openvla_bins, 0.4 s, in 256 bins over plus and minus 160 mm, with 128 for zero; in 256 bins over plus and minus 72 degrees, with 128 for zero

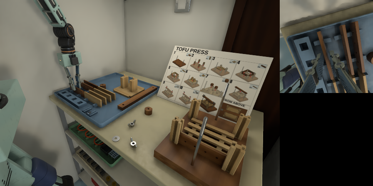R -357 -41 773, -1 89 46, 63 -35 70, 19. Base. Camera 382, 2 -89 -46

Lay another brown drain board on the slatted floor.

128 130 129 128 128 128 35 128 128 128
